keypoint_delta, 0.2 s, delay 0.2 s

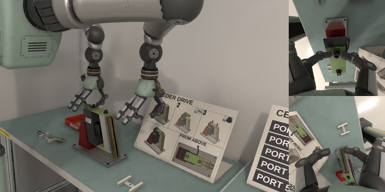R 27 335 869, 0 100 0, -86 0 -51, 30, tips 0 -25 129, 23 99 132, 0 23 131, -23 102 129. L -204 387 1113, 0 100 0, 77 0 64, 21, tips 0 20 129, 23 -102 129, 0 -19 131, -23 -102 129. Base. Camera 598, 2 28 96, 100 -6 0

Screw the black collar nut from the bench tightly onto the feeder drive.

R500500499500500500500500500t500500500i500504496m500500500r500500500 L499501499473500515527499485t500500500i500500500m500500500r500500500 B500500500
